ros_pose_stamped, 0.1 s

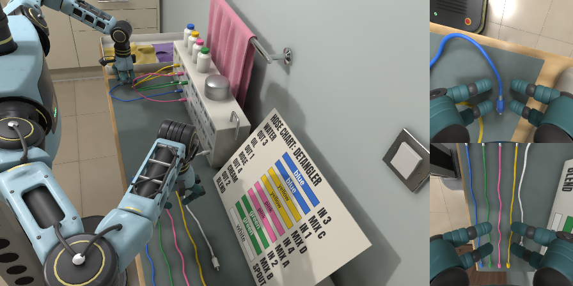R 362 -261 907, 0 0 -100, 100 0 0, 24, tips 19 -20 109, 19 20 109, -19 20 109, -19 -20 109. L 338 430 797, -4 -1 -100, -20 98 0, 24, tips 19 20 109, 19 -20 109, -19 -20 109, -19 19 109. Base. Camera 224 -723 1590, 31 65 -69, 93 -34 10
right_pose: {position: {x: 0.3624, y: -0.2608, z: 0.9072}, orientation: {x: 0.707, y: 0.707, z: 0.000, w: 0.001}}
right_gripper: {position: 0.0240}
right_thumb: {thumb_x: 0.0186, thumb_y: -0.0200, thumb_z: 0.1090}
right_index: {index_x: 0.0186, index_y: 0.0203, index_z: 0.1093}
right_middle: {middle_x: -0.0186, middle_y: 0.0203, middle_z: 0.1089}
right_ring: {ring_x: -0.0186, ring_y: -0.0203, ring_z: 0.1093}
left_pose: {position: {x: 0.3379, y: 0.4304, z: 0.7968}, orientation: {x: 0.099, y: -0.995, z: 0.003, w: 0.021}}
left_gripper: {position: 0.0235}
left_thumb: {thumb_x: 0.0186, thumb_y: 0.0199, thumb_z: 0.1087}
left_index: {index_x: 0.0186, index_y: -0.0198, index_z: 0.1090}
left_middle: {middle_x: -0.0186, middle_y: -0.0198, middle_z: 0.1090}
left_ring: {ring_x: -0.0186, ring_y: 0.0194, ring_z: 0.1092}
base: {forward: 0.0000, left: 0.0000, turn_left: 0.000}

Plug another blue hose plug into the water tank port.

right_thumb: {thumb_x: 0.0186, thumb_y: -0.0204, thumb_z: 0.1090}
right_index: {index_x: 0.0186, index_y: 0.0208, index_z: 0.1088}
right_middle: {middle_x: -0.0186, middle_y: 0.0206, middle_z: 0.1088}
right_ring: {ring_x: -0.0186, ring_y: -0.0209, ring_z: 0.1086}
left_pose: {position: {x: 0.3378, y: 0.4307, z: 0.7906}, orientation: {x: 0.099, y: -0.995, z: 0.003, w: 0.021}}
left_gripper: {position: 0.0242}
left_thumb: {thumb_x: 0.0186, thumb_y: 0.0199, thumb_z: 0.1086}
left_index: {index_x: 0.0186, index_y: -0.0207, index_z: 0.1089}
left_middle: {middle_x: -0.0186, middle_y: -0.0196, middle_z: 0.1089}
left_ring: {ring_x: -0.0186, ring_y: 0.0194, ring_z: 0.1096}
base: {forward: 0.0001, left: 0.0000, turn_left: 0.000}
